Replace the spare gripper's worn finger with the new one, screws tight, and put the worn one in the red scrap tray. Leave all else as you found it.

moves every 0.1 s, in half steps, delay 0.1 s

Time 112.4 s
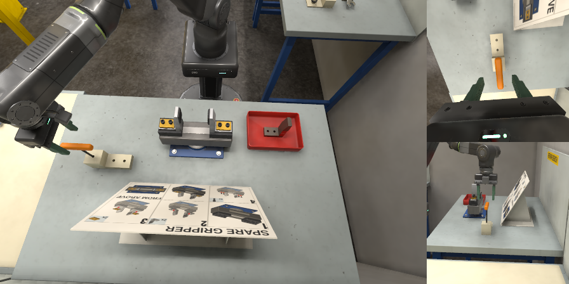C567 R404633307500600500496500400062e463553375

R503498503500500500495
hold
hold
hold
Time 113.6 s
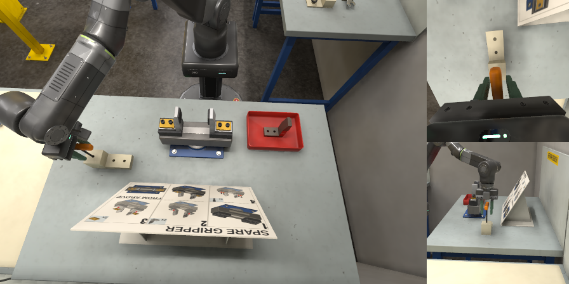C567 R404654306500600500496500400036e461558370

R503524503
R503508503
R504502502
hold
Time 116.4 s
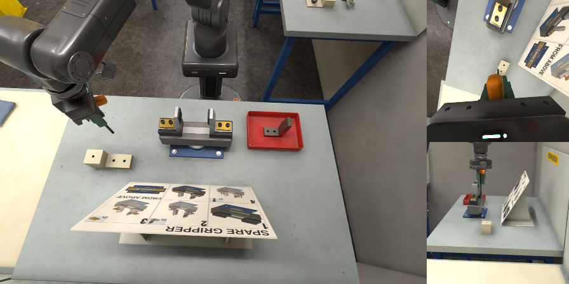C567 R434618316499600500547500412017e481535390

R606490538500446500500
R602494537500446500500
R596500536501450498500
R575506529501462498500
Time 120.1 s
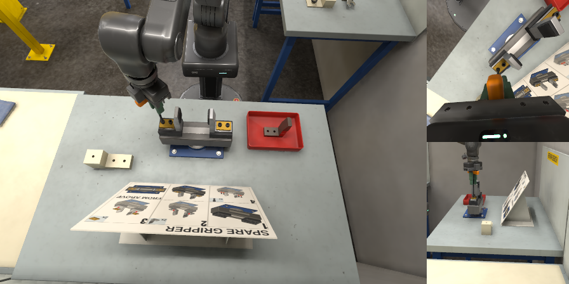C567 R465625329500600499566499425017e496526406

R501504503502616501500
R501504503502616501500
R501504503502616501500
R501504503501616498500
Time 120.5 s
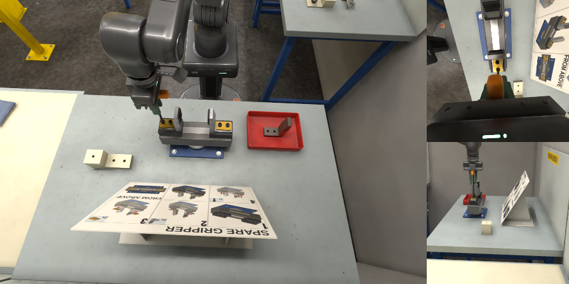C567 R465625328500600499485499401017e496526406

R501504503501614498500
R501504503503614499500
R501504503503616499500
R501504503503616499500
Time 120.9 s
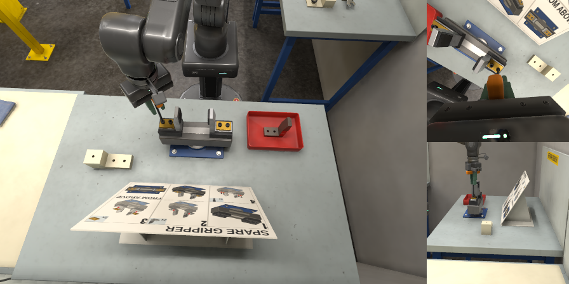C567 R465626328500600499415500448017e496526406

R501504503503616499500
R501504503503616499500
R501504503501616498500
R501504503500616500500
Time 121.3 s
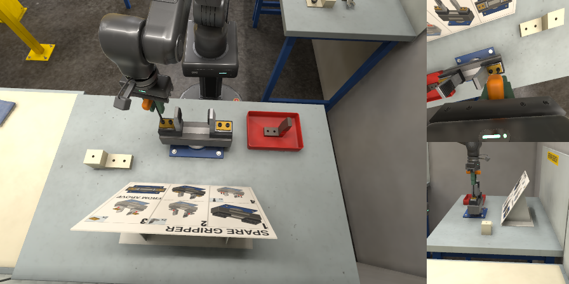C567 R465626328500600500406500533017e496526405

R501504503500616500500
R500504504501616498500
R500504504501616498500
R500504504501616498500
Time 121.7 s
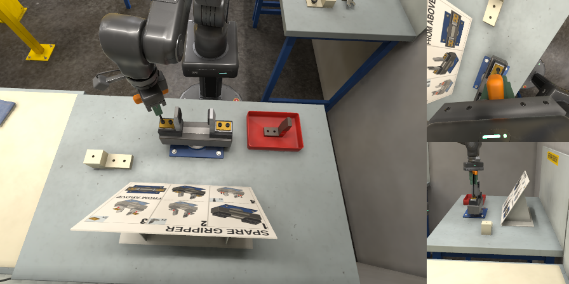C567 R464626328500600499465500594017e496526405

R501504503501614498500
R501502503501614498500
R501502503500616500500
R501502503500608500500
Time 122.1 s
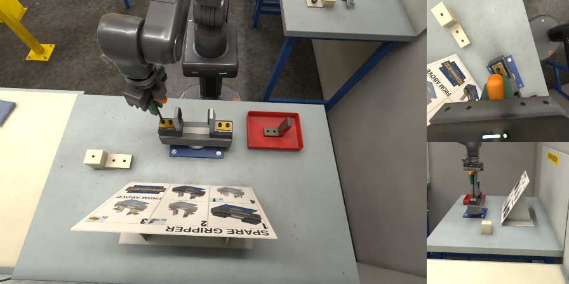C567 R464626328500600500549500587017e496526405

R501494503500568500500
R501486503500516500500
R501486503500454500500
R501492503500406500500
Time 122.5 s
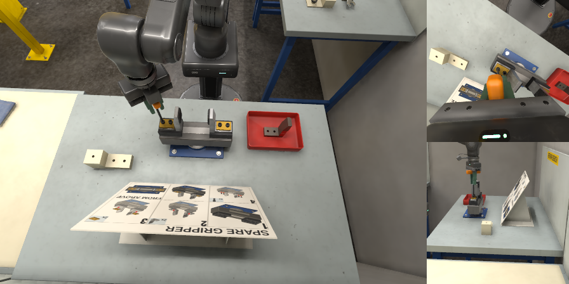C567 R464625329500600500585500553017e496526406

R502498501500388500500
R502498501500384500500
R502500501500384500500
R502498501500384500500
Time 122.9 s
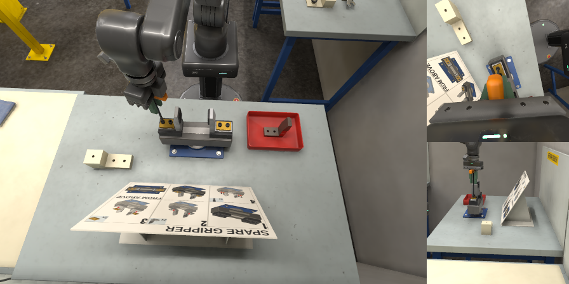C567 R464624328500600500522500598017e496526406

R502498501500384500500
R501498503500384500500
R501498503500382500500
R501498503500382500500
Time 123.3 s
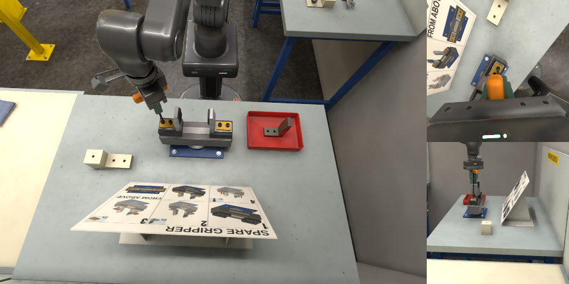C567 R464624328500600500438500578017e496526406

R501498503500384500500
R501500503500384500500
R503500503500384500500
R503498503500382500500
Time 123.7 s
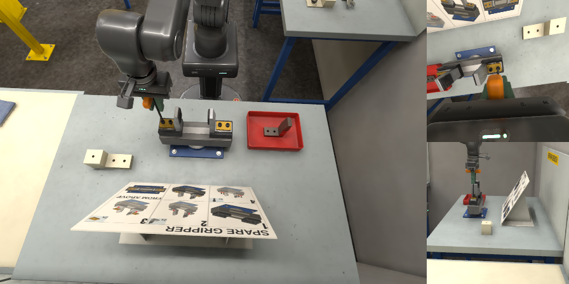C567 R465624328500600500400500500017e496526406

R501498503500382500500
R501498503499384502500
R498498504499384502500
R500498504500382500500
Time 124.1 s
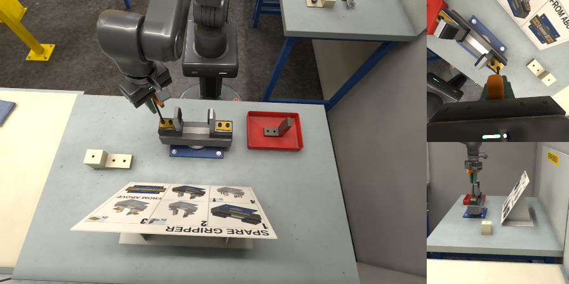C567 R465624328500600500437500422017e496526406

R501498503500382500500
R501498503500384500500
R501498503500384500500
R498498504500384500500
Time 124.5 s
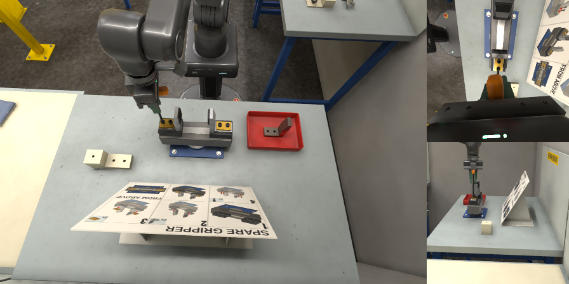C567 R465624329500600500522500402017e496525406

R499498502500382500500
R499500502500390500500
R499508502500434500500
R499514502500478500500
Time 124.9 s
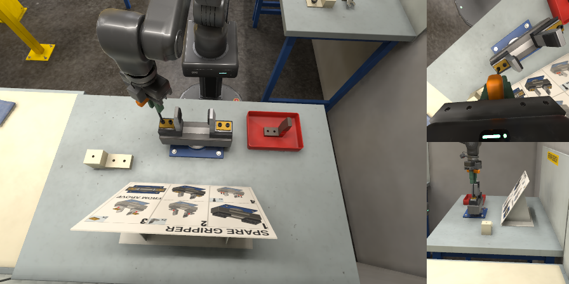C567 R465624329500600500589500454017e496526406

hold
R498502504500500500500
hold
hold
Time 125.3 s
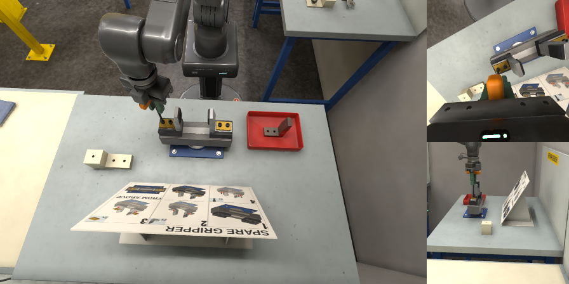C567 R465626329500600500593500463017e496526406

R501502503502550501500
R501502503502600501500
R501502503502616501500
R501502503500618500500
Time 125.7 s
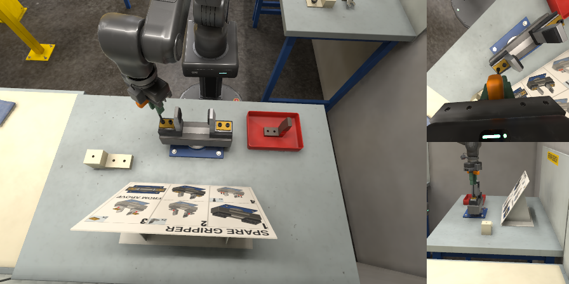C567 R465626329500600500574500432017e496526406

R501502503500620500500
R502502501502620501500
R502502501502618501500
R502502501502618501500
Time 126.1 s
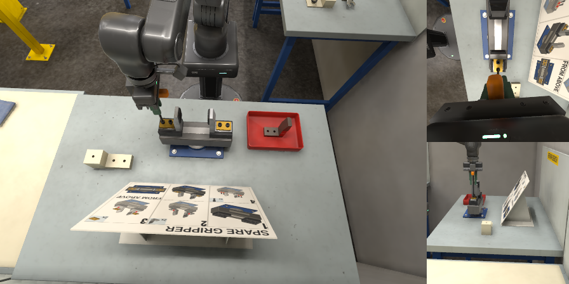C567 R465626328500600499493499400017e496526406

R502502501500620500500
R502502501500620500500
R499502502500618500500
R499502502501618498500
